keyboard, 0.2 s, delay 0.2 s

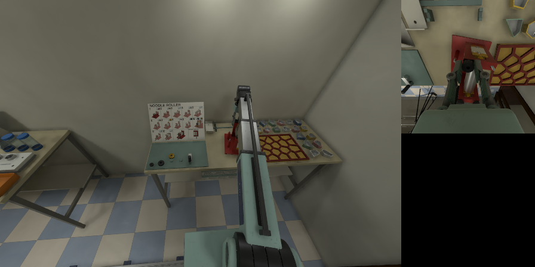R 264 616 783, 0 100 0, 100 0 9, 25. Base. Camera 791, 0 69 72, 100 0 0

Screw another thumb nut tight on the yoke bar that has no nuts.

> z10
